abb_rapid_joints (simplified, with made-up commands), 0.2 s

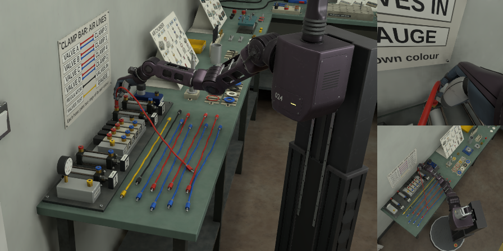R joints -4 48 48 61 35 -49 43, 327 -716 108, 52 2 -86, 7 -100 2, 0, tips 14 32 103, 14 47 104, 5 37 54, -9 35 48, -18 34 44. Torso joints 771. Base. Camera 1131 990 924, -50 -74 -45, -84 55 3
MoveAbsJ [-4.2,48.4,47.9,61.3,34.7,-49.5,43.1], v10, fine, tool0;
g_MoveTo 0.0;
Set_thumb [13.6,32.3,102.9];
Set_index [14.4,46.6,104.0];
Set_middle [5.2,36.9,54.0];
Set_ring [-8.6,34.7,48.1];
Set_little [-17.9,34.0,43.6];
Set_torso [770.6];
Set_base [0.0,0.0,0.0];

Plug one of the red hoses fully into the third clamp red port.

MoveAbsJ [-3.2,47.9,46.6,58.4,34.8,-47.9,42.0], v80, fine, tool0;
Set_thumb [17.6,63.3,85.4];
Set_index [20.4,16.1,84.5];
Set_middle [5.1,36.9,53.7];
Set_ring [-8.4,34.5,48.2];
Set_little [-17.7,35.0,43.4];
Set_torso [769.6];
Set_base [0.1,0.1,0.0];
